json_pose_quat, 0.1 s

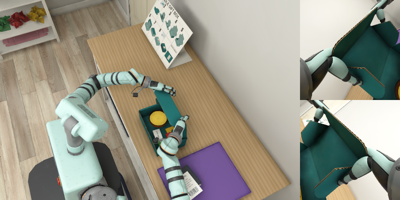R 558 -29 1044, 52 32 -79, 63 49 60, 69, tips 11 -3 105, 17 81 106, 4 78 105. L 564 158 1044, 49 -35 -80, -60 53 -60, 74, tips 12 3 104, 17 -84 106, 3 -83 105. Base. Camera 161 -500 2202, 23 49 -84, 91 -41 1
{"right": {"position": [0.558, -0.029, 1.044], "rotation": [0.171, 0.425, 0.847, 0.272], "gripper": 0.069, "thumb": [0.011, -0.003, 0.105], "index": [0.017, 0.081, 0.106], "middle": [0.004, 0.078, 0.105]}, "left": {"position": [0.564, 0.158, 1.044], "rotation": [0.158, -0.400, 0.859, -0.278], "gripper": 0.074, "thumb": [0.012, 0.003, 0.104], "index": [0.017, -0.084, 0.106], "middle": [0.003, -0.083, 0.105]}, "base": [0.000, 0.000, 0.000]}

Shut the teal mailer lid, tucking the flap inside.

{"right": {"position": [0.540, -0.028, 1.035], "rotation": [0.211, 0.399, 0.836, 0.312], "gripper": 0.070, "thumb": [0.011, -0.003, 0.106], "index": [0.018, 0.081, 0.106], "middle": [0.004, 0.079, 0.105]}, "left": {"position": [0.546, 0.158, 1.035], "rotation": [0.202, -0.373, 0.848, -0.318], "gripper": 0.070, "thumb": [0.014, -0.001, 0.105], "index": [0.017, -0.084, 0.105]}}
